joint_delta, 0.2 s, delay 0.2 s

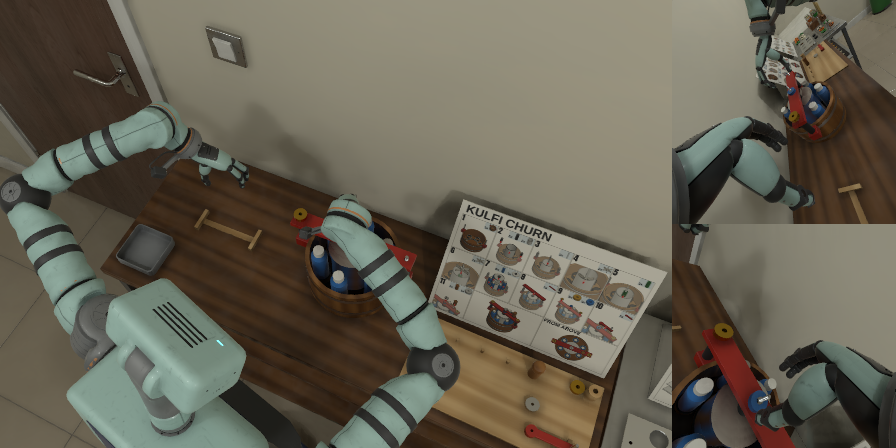R joints 93 32 -51 90 92 -100 73, 551 44 267, 0 2 -100, 86 51 2, 54, tips 13 6 105, 18 73 106, 3 73 105. L joints 75 99 -49 108 144 -77 -3, 466 308 292, 1 -1 -100, -58 81 -1, 62, tips 12 -2 105, 18 -77 105, 4 -77 106. Torso joints 214. Base. Camera 64 -359 1352, 38 33 -86, 61 -79 -4

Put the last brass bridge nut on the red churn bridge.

R416631526579502519472501t500500500i500500500m500500500 L500500500500500500500501t500500500i500500500m500500500 B500500500
